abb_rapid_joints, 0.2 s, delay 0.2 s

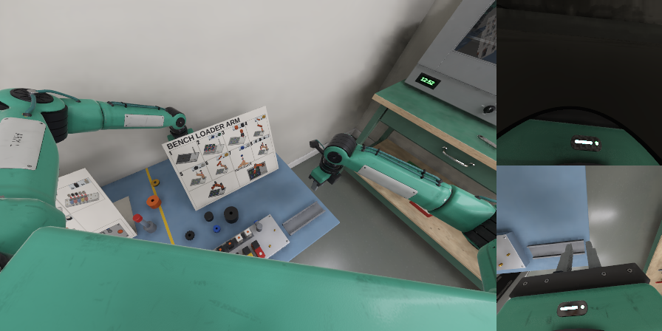R joints 52 45 -69 111 63 -92 17, 511 -206 111, 0 0 -100, 68 -73 0, 26. L joints 86 43 -123 74 98 -55 63, 653 376 43, 0 -1 -100, 56 -83 1, 29. Torso joints 755. Base. Camera 129 10 716, 58 8 -81, 14 -99 0
T_ROB_R: MoveAbsJ [52.1,44.9,-69.4,110.6,62.8,-91.7,17.4], vmax, fine, tool0;
T_ROB_R: g_MoveTo 26.0;
T_ROB_L: MoveAbsJ [86.0,43.0,-122.7,74.0,97.8,-54.8,63.4], vmax, fine, tool0;
T_ROB_L: g_MoveTo 29.0;
Set_torso [754.9];
Set_base [0.0,0.0,0.0];

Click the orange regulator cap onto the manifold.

T_ROB_R: MoveAbsJ [52.2,44.9,-69.4,110.7,63.0,-91.9,17.4], vmax, fine, tool0;
T_ROB_L: MoveAbsJ [93.2,45.9,-122.6,80.3,98.2,-60.2,65.4], vmax, fine, tool0;
T_ROB_L: g_MoveTo 17.9;
Set_torso [753.2];
Set_base [0.1,-0.2,0.0];
